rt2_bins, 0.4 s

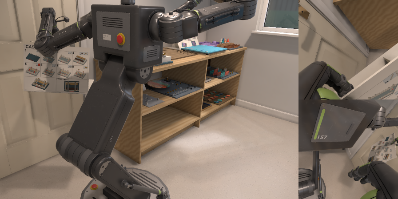R 311 -81 1159, -11 -10 -99, -67 74 0, 96, tips 16 -12 123, 21 104 125, 4 106 126, -13 107 122, -28 103 103. L 61 675 983, -24 -18 -96, -75 -60 30, 0, tips 15 -41 124, 23 -53 125, 6 -53 125, -9 -40 61, -20 -38 54. Base. Camera -729 -736 1254, 72 58 -37, 64 -77 3

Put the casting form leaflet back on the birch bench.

0 128 128 128 128 128 128 0 128 128 128 128 128 128 128 128 128 128 128 128 128 128 128 144 140 155 128 129 163 255 128 128 128 128 128 128 128 128 128 128 128 128 128 128 128 128 128 128
